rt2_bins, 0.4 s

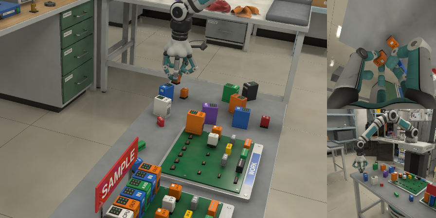R 695 -113 63, 0 0 -100, 37 93 0, 19, tips 0 -22 147, 26 -9 109, 10 12 147, -9 12 147, -25 -8 108. Base. Camera 300 1332 685, 25 -85 -46, -94 -32 8

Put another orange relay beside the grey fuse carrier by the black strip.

0 101 181 167 128 128 39 248 128 128 128 128 128 128 128 128 128 128 128 128 128 128 128 128 128 128
